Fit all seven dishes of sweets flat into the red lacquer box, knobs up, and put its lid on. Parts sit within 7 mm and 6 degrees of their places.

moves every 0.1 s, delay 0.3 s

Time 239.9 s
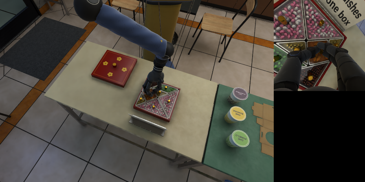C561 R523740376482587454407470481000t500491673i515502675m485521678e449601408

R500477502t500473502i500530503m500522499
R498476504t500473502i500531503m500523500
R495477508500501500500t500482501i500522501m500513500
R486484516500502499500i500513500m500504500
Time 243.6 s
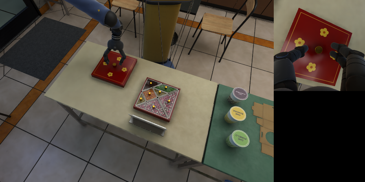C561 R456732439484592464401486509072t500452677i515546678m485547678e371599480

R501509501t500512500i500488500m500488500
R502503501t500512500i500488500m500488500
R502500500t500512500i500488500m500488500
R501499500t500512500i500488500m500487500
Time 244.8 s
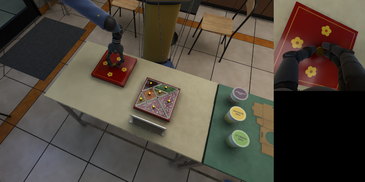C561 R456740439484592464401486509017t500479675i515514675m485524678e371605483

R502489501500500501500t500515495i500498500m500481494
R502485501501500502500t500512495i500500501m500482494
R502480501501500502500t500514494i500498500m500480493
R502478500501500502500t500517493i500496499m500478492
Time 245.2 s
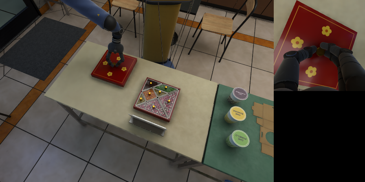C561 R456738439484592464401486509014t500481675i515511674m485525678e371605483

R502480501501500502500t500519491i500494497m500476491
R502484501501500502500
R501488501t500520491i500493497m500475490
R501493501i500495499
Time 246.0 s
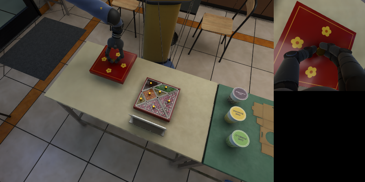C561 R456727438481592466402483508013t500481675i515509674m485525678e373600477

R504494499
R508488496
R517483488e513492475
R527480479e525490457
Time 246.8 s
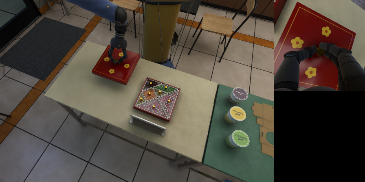C561 R464721431481592465402483508013t500481675i515509674m485525678e380598464

R541497466e542498459
R540498468e544486460
R542498467e550475459
R542498465e551474462
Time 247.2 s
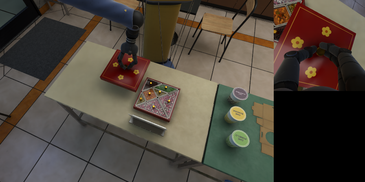C561 R482718416480591465402482509013t500481675i515509674m485525679e400596439

R541497466e548477467
R540496467499501500500e548477472
R541495465e544484477
R541499468
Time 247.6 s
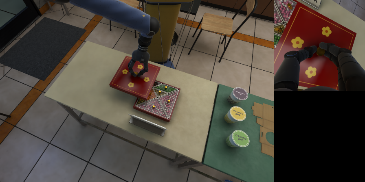C561 R500719400479591465402481509013t500482676i515509674m485525679e423587420

R541498468
R541498466499500500500
R539501468
R535506473m500473489
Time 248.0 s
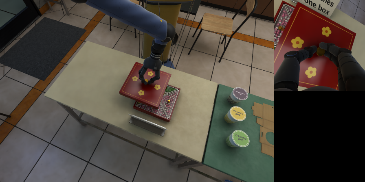C561 R517719385479591464402481510013t500482676i515508674m485525679e444581409

R525510480
R514513489
R506512497
R502508500
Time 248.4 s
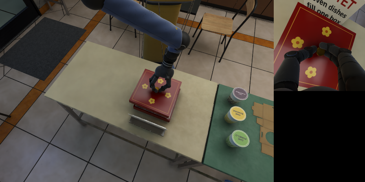C561 R533721372478591464402481510013t500482676i515508674m485525679e460584403

R501503502
hold
hold
hold
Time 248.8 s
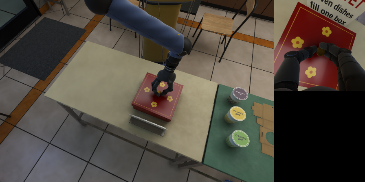C561 R535727369479591464402481510013t500482676i515508674m485525679e464589402

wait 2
R500497501
Re500497500
R500498502
hold
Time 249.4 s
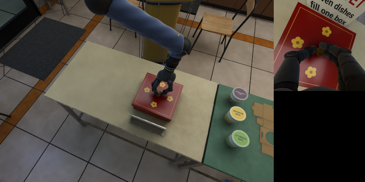C561 R535727370479591463402481510013t500482676i515508674m485525679e464589402

hold
R502497500499499500500
R503498500499498500500
R502499501
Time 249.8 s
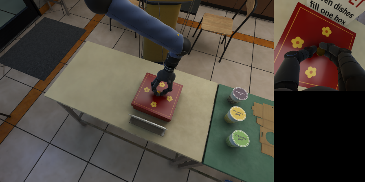C561 R535727370479591463402481510013t500482676i515508674m485525679e464588402

R501501502t500519492i500498499m500472489
R501501502
R502502501
R502502501
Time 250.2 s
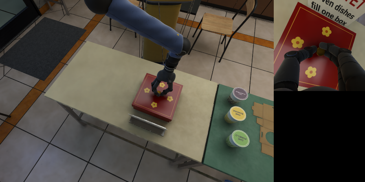C561 R535727369480590462402481509013t500482676i515508674m485525679e464588402

R501502502
R501502502
R501503501
R501503501
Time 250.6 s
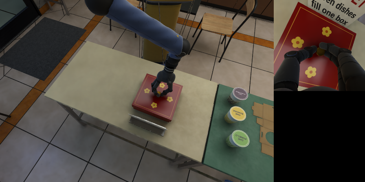C561 R535729370480590462402481509013t500482676i515508674m485525679e464590402

R501502501499500500500
hold
hold
R501501500t500514495i500499500m500478492
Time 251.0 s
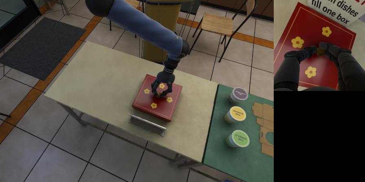C561 R535731370480590462402482509013t500482676i515508674m485525679e464592402

Rt500505498m500492498
Rt500499500i500501500m500501500
R500500501t500498500i500502500m500502500
R500496501t500497500i500504500m500503500
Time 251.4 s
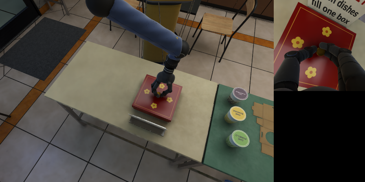C561 R535732370480590462402482509013t500482676i515509674m485525679e464592402

R501491501t500496500i500505501m500503500
R502477503t500486500i500520503m500510499
R504465506t500479500i500527503m500517499
R507465510t500474500i500529503m500523499
R509470514t500480501i500525502m500517500e512470497
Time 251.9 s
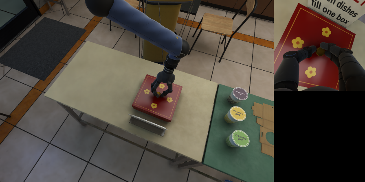C561 R535730369480590462402482509020t500478676i515512674m485529679e464591402

R510473516m500508500e518462497
R511472515t500495500e515470498
R511476518e514476499
R511478519i500502500e520467500
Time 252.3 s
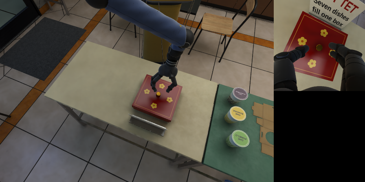C561 R537717373480590461402482509072t500452676i515543678m485550678e465580402

R511480520e521472500
R513478520e516477501
R512484519e518478501
R510490517e521478501
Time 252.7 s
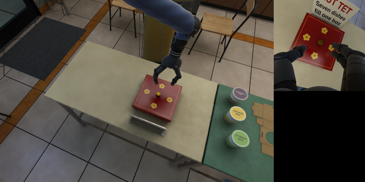C561 R542707381480590461402482509082t500447676i515551678m485552678e473566402

R507493510e515485501
Re505494501
hold
hold
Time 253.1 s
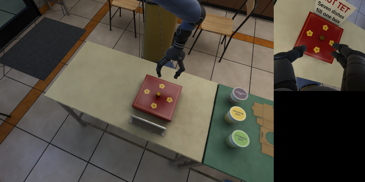C561 R546700388480590461402482509082t500447676i515551678m485552678e483555402

hold
hold
hold
hold
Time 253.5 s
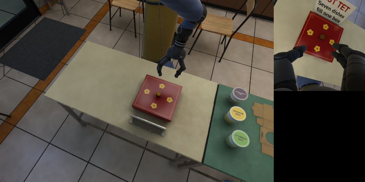C561 R547699389480590462402482509082t500447676i515551678m485552678e485553402

hold
hold
hold
hold
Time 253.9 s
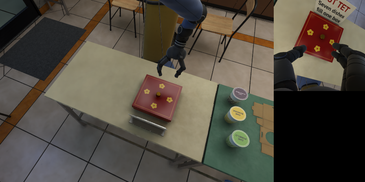C561 R547699389480590462402482509082t500447676i515551678m485552678e485553402

hold
hold
hold
hold
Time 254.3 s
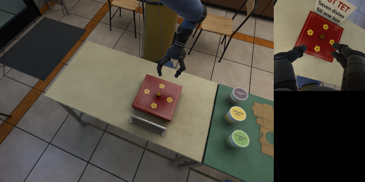C561 R547699389480590462402482509082t500447676i515551678m485552678e485553402

hold
hold
hold
hold
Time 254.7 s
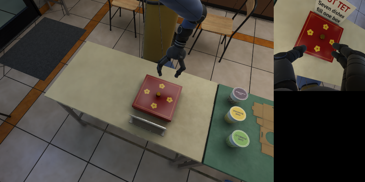C561 R547699389480590462402482509082t500447676i515551678m485552678e485553402

done
